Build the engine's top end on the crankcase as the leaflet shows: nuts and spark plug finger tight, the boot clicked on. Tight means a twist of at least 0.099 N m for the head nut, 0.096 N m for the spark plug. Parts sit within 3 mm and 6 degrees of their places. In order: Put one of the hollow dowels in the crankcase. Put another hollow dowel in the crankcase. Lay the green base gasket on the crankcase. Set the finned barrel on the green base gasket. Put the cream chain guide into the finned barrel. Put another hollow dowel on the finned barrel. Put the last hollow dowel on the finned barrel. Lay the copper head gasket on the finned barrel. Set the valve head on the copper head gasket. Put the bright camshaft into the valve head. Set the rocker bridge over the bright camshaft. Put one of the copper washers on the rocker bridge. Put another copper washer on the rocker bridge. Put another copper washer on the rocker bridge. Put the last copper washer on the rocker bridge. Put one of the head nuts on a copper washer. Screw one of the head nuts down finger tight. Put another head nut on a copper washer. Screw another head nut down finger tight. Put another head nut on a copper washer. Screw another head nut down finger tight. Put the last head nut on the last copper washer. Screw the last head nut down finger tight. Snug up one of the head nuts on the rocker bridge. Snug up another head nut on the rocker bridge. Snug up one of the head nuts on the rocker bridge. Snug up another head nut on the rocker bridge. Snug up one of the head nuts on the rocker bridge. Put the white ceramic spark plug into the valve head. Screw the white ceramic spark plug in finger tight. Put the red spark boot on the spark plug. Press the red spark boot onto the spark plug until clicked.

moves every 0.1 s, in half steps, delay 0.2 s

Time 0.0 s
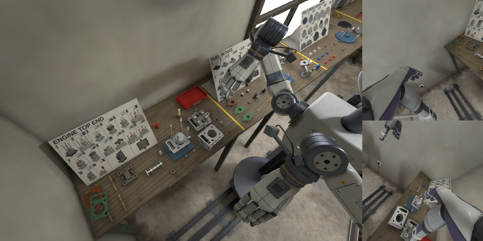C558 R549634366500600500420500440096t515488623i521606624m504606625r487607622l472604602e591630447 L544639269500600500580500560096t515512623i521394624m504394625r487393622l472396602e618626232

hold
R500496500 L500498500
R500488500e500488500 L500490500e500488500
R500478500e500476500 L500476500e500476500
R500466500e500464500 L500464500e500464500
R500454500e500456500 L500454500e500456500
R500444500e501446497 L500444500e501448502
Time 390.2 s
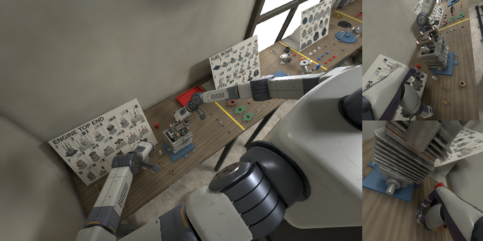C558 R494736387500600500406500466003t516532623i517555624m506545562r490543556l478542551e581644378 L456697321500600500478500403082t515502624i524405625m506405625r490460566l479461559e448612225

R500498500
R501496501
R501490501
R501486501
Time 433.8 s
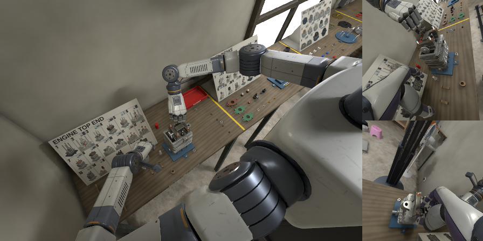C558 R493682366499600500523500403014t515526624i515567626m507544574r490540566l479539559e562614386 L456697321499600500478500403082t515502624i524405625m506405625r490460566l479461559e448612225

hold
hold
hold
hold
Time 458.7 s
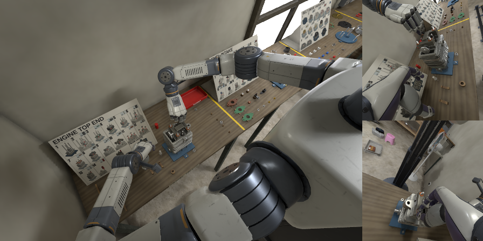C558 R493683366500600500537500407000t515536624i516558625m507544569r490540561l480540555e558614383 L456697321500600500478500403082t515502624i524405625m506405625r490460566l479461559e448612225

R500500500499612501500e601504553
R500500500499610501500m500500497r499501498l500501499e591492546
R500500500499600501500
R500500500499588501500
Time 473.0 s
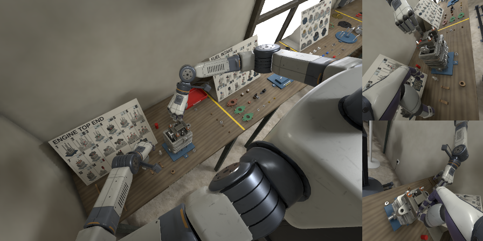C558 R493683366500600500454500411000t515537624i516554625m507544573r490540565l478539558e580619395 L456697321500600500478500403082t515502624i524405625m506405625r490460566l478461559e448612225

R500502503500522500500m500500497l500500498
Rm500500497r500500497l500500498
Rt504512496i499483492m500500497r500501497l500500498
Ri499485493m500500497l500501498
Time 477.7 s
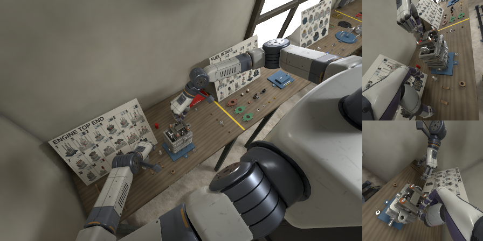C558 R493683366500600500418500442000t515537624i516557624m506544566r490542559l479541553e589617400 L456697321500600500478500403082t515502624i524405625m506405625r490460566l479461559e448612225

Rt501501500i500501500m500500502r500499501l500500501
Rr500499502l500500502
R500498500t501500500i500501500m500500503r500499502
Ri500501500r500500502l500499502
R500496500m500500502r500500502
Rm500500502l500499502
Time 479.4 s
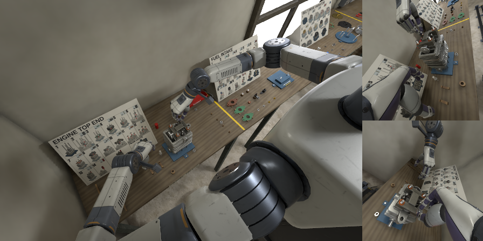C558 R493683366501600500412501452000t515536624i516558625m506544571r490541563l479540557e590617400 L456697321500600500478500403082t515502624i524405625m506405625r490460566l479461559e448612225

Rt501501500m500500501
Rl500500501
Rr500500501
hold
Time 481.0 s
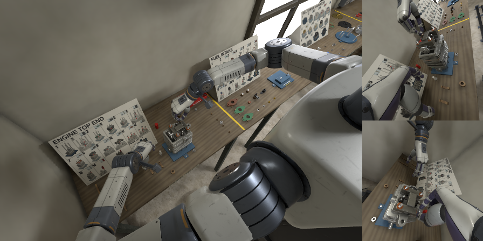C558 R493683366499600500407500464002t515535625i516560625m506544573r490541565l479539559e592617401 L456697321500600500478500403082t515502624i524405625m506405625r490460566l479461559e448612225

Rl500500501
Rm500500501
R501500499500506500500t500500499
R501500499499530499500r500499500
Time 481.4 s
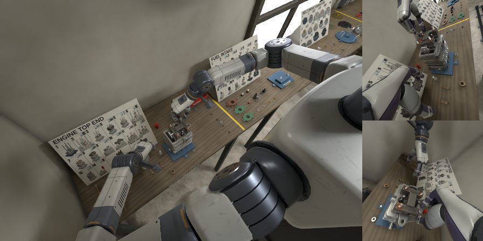C558 R493683366500600500407500464012t515528625i515565625m506544573r490541566l479539559e592617401 L456697321500600500478500403082t515502624i524405625m506405625r490460566l479461559e448612225

R500500500499554499500
R500500500500568500500
R499498501501564501500
R499498501501544501500
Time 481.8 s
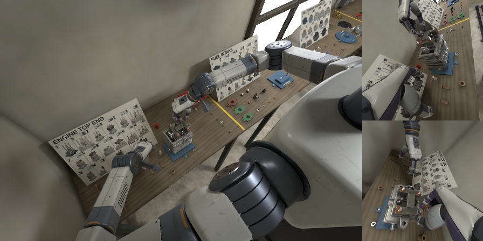C558 R493683366500600499401500485011t515528624i515565625m506544574r490540566l479539559e593619400 L456697321500600500478500403082t515502624i524405625m506405625r490460566l479461559e448612225

hold
hold
hold
hold
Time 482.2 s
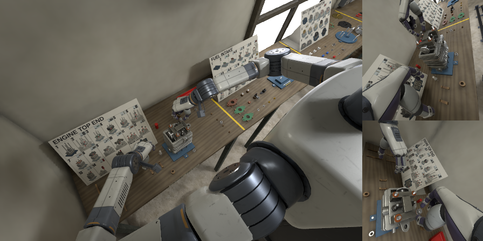C558 R493683366500600500401500510011t515528624i515565625m506544574r490540566l479539559e594625397 L456697321500600500478500403082t515502624i524405625m506405625r490460566l479461559e448612225

Rt500503500i500496500
hold
Rt500503500
Rt500503500i501496500
hold
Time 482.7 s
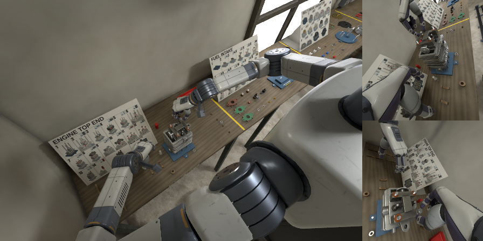C558 R493683366500600500401500510008t515530624i515562625m506544574r490540566l479539559e594625397 L456697321500600500478500403082t515502624i524405625m506405625r490460566l479461559e448612225

Rt500503500i501496500
Rt500503500i500501500
hold
Rt500504499i500494498
Rt501511496i502486495m500500497r500501498l500500498
Rt502519493i504479492r500500497
Rm500500497l501500497
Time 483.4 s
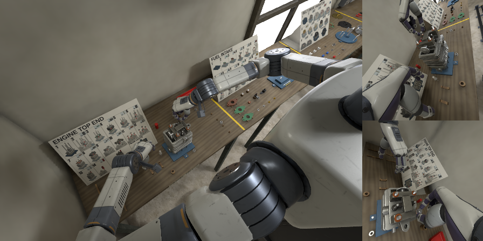C558 R493683366500600500401500510003t515534624i516560625m506544574r490540566l479539559e594625397 L456697321500600500478500403082t515502624i524405625m506405625r490460566l479461559e448612225

Ri502481492m500500497r500500497
R500500497500508500500m500500497r500500497l501501498
R500502497500538500500t505518493m500500497l500500498
R501502499500562500500t507519493m500500497r500500497l500500498e482536473
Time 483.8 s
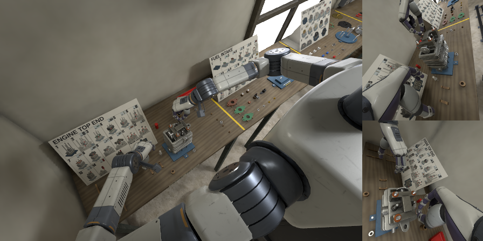C558 R493683366500600500401500510000t513536623i519557625m506544569r490540562l479539556e594625397 L456697321500600500478500403082t515502624i524405625m506405625r490460566l479461559e448612225

R500500500500552500500
R500500500500526500500m500500497r500501497l500501498
hold
hold
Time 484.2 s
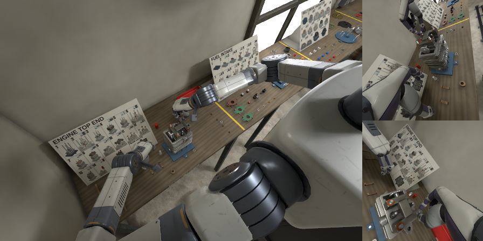C558 R493683366500600500407500538000t513536623i517557625m506544566r490540559l479539554e591630393 L456697321500600500478500403082t515502624i524405625m506405625r490460566l479461559e448612225

R500502500500504500500t507519493m500501498r500501499l500501498
R500504500500524500500
R501504499500544500500
R501504499500540500500t507519493i502482493r500501499
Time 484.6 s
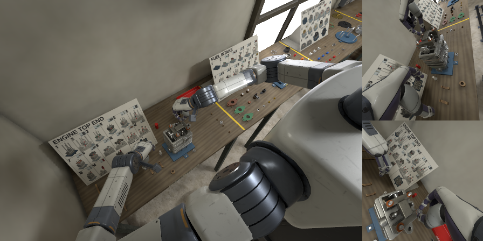C558 R493683366500600500409500542001t513535624i517557625m506545563r490541557l479541552e591631393 L456697321500600500478500403082t515502624i524405625m506405625r490460566l479461559e448612225

hold
hold
hold
R500504500501526499500
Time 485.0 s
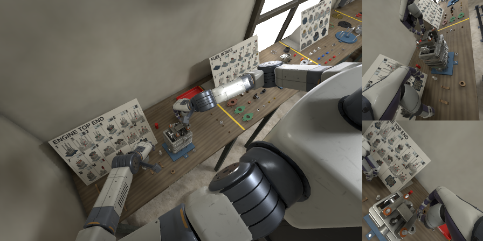C558 R493683366499600500420499560001t513535624i516557625m506545563r490542556l479541551e588635389 L456697321500600500478500403082t515502624i524405625m506405625r490460566l479461559e448612225

R500504500500546497500e470518471
R500504497500542500500e474516475
R501504499500520500500
Rt508519493l500501500
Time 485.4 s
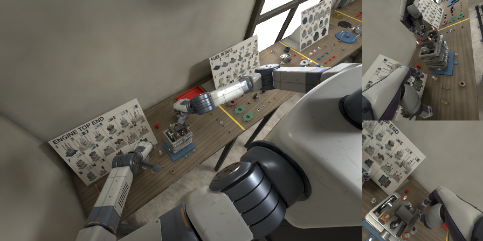C558 R493683366500600500432500573001t514535624i516557625m506545563r490542556l479541551e586637387 L456697321499600500478500403082t515502624i524405625m506405625r490460566l479461559e448612225

hold
R500502500
R500504500499514499500
R500504500499538499500
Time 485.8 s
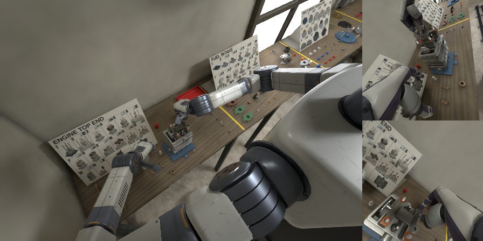C558 R493683366499600500435499576001t515535624i516558625m506545563r490543556l478542551e584637385 L456697321500600500478500403082t515502624i524405625m506405625r490460566l479461559e448612225

R501504499500546500500
hold
hold
hold
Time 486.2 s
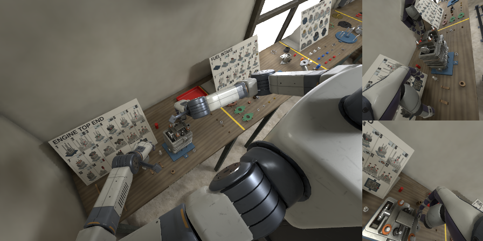C558 R493683366499600500452500588001t515535624i516558625m506545563r490543556l478542551e581639382 L456697321500600500478500403082t515502624i524405625m506405625r490460566l479461559e448612225

Rt506515495i502486495
Rt502505499i501495499
Rt500499500i500501500
Rt500497500i500503500
Rt500495500i499504500
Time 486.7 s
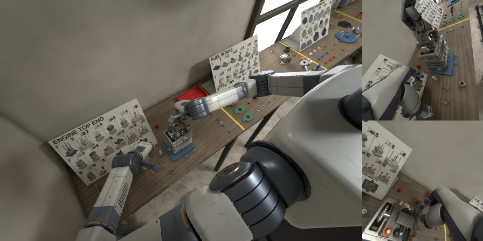C558 R493683366499600500454499589001t515535624i516558625m506545563r490543556l478542551e580640381 L456697321499600500478500403082t515502624i524405625m506405625r490460566l479461559e448612225

Rt500493500i499507499m500499505r500500503l500498503
Rt500495500m500499504r500499504l500499503 L500500500
Rt501497500i500503500m500498508r500497507l501497506
R499500499500498500500m500500506r500498507l501498506
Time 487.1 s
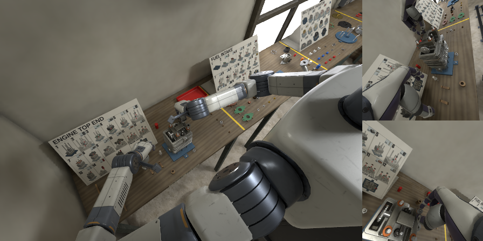C558 R493683366500600500454500589009t514530624i515563625m507545564r490542557l478542551e580640381 L456697321500600500478500403082t515502624i524405625m506405625r490460566l478461559e448612225

R497498500500480500500m500500506l500499504
R499498501500454500500m500500502l500500502
R500498503500420500500m499500502l500500501e550462555
R503498503500396500500r500500501e559446568
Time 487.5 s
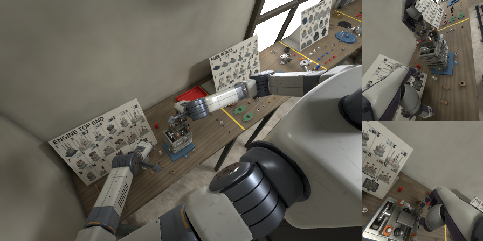C558 R493683366500600500450500587013t515527624i516566625m507543572r490540565l479539558e581640381 L456697321500600500478500403082t515502624i524405625m506405625r490460566l478461559e448612225

R504498502500382500500e558434569
R503500500499382499500e544430560
R500498500497390500500e523426550
R497498500499400501500
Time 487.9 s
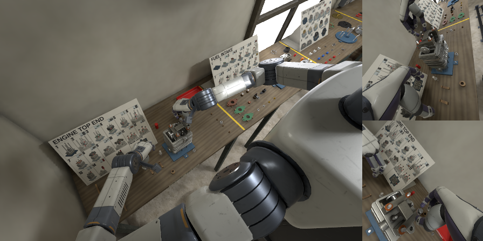C558 R493683366501600501410500543013t515527624i516566625m506543574r490540566l479539559e590631392 L456697321499600500478500403082t515502624i524405625m506405625r490460566l478461559e448612225

R499498501499408501500
R497498503499414501500
R497498503497416500500e467462506
R497498503497416500500e463488494
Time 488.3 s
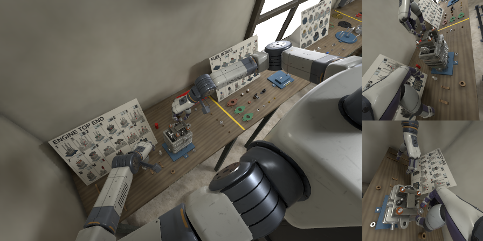C558 R494683365501600501403501477013t515527624i516566625m506543574r490540566l479539559e592618400 L456697321500600500478500403082t515502624i524405625m506405625r490460566l478461559e448612225

R499500501499412501500e459516478
R499500501499406501500e448528469
R500502497499414501500e441520468
R499502499500426500500
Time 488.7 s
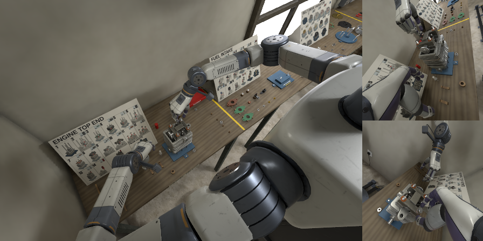C558 R493683366500600501429501429013t515527624i516566625m506543574r490540566l479539559e585615400 L456697321499600500478500403082t515502624i524405625m506405625r490460566l478461559e448612225

R499500499500454500500
R500502500500478500500
hold
hold
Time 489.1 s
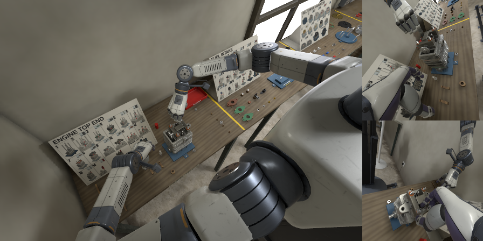C558 R493683366500600500471500404013t515527624i516566625m506543574r490540566l479539559e576617394 L456697321500600500478500403082t515502624i524405625m506405625r490460566l478461559e448612225

hold
Rt500504500i500496500
hold
Ri500496500
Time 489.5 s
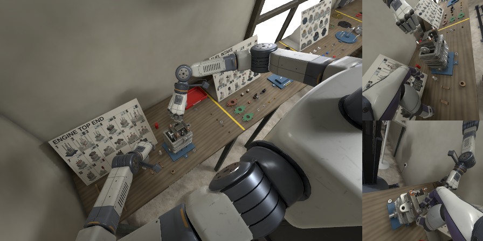C558 R493683366499600500473500404013t515527624i516566625m506543574r490540566l478539559e575617394 L456697321499600500478500403082t515502624i524405625m506405625r490460566l478461559e448612225

R500500500500500500500t500503500i500495500
Ri500495500
Rt500503500i501495500
Rt500503501i501494500
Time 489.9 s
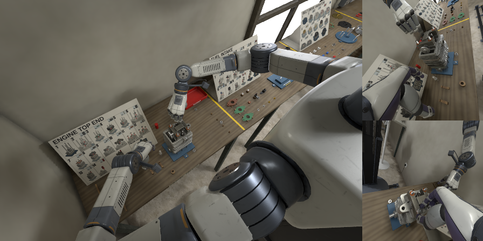C558 R493683366500600500473500404006t515531624i516561625m506543574r490540566l478539559e575617394 L456697321500600500478500403082t515502624i524405625m506405625r490460566l478461559e448612225

R501500501t500503500i500498499
R501502501500508500500t500504500
R501502501500526500500t500506499
R501502501500548500500
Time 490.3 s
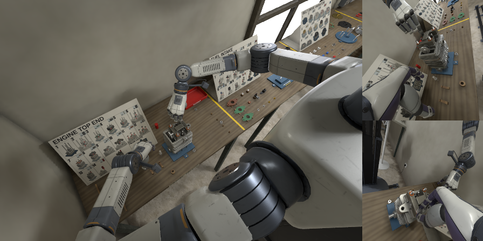C558 R493683366500600500473500404002t515533625i516558626m506544574r490540566l478539559e575617394 L456697321500600500478500403082t515502624i524405625m506405625r490460566l478461559e448612225

R501502501500574500500t500502500e559494530
R503502500500586500500t500509497i501491497m500500498r500500498l501500499e557484531
R501502499500578500500t502517494i503483494m500500497r500500497l501500497
R499502499499558501500t503521492i504480492m500500497r500500497
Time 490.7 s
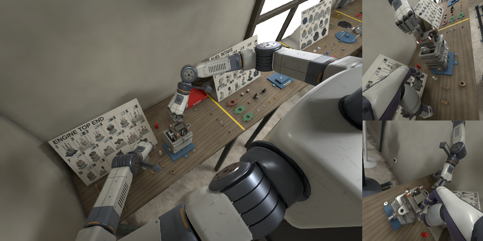C558 R493683366500600500453500412000t515537624i516558625m506544574r490540566l478539559e582617397 L456697321500600500478500403082t515502624i524405625m506405625r490460566l478461559e448612225

R497502500499532501500m500500497r500500497l501500497
Ri500483492m500500497r500500497l501501497
Ri495491495m500500497r500500497
R494498494t506514494i496497499m500500497r500500497l500500498
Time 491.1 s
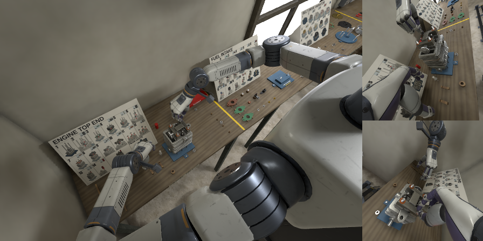C558 R493683366500600500418500443000t510541623i525548623m506544571r490540563l479539556e588615400 L456697321499600500478500403082t515502624i524405625m506405625r490460566l478461559e448612225

Ri497497499m501500497l500500498
Rt509509496i499499499m500500499l500500499
R486496505501500501500t510498501i499511503m500500503r500500502l500500503
R487494507501514501500t508488502i497521505m500500506r499501505l500499504
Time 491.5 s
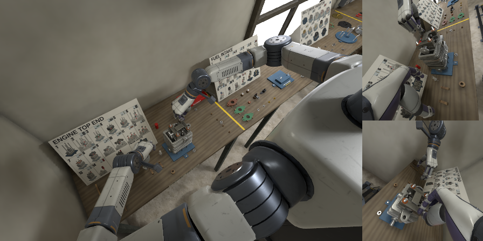C558 R495684365500600499417500444000t506544621i520543620m506544568r490540560l480539554e589615401 L457697321499600500478500403082t515502624i524405625m506405625r490460566l479461559e448612225

R489494505501532501500t507486503i497524507m500500506r500500506l499500506
R488494508501548501500t504489502i497523506m500500504r500500503l500500502
R487494510501552501500t502495501i496525506m500500502r500500502l500500502
R484496510501540501500i495528505l500500501
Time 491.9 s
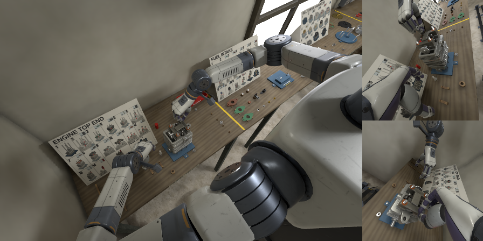C558 R495684365501600500413500451000t513534623i519547620m506544572r490540564l479539557e590614401 L457697321499600500478500403082t515502624i524405625m506405625r490460566l478461559e448612225

Ri494530505r500500501
Ri493532505r500500501l500500501
Ri492535505
Ri491537504
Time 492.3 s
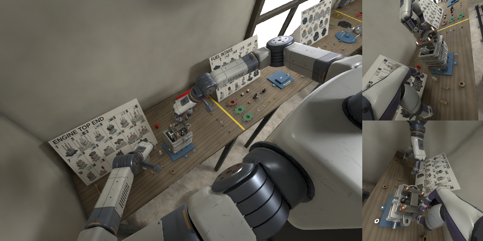C558 R496683364501600500403501475004t515529624i518551621m506544574r490540565l479539559e592616401 L457697321499600500478500403082t515502624i524405625m506405625r490460566l478461559e448612225

Ri491539504
Ri491541503
R478496515i491541502
Ri491541502
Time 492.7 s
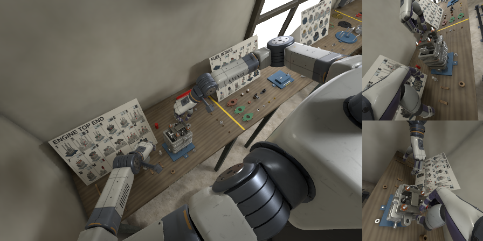C558 R496683364501600500403501475005t515529624i517554622m506544574r490540566l479539560e592616401 L457697321499600500478500403082t515502624i524405625m506405625r490460566l478461559e448612225

Rt500502500i492536503
Rt500506500i497512504
Rt500506500i500496500
Rt500506500i502502499
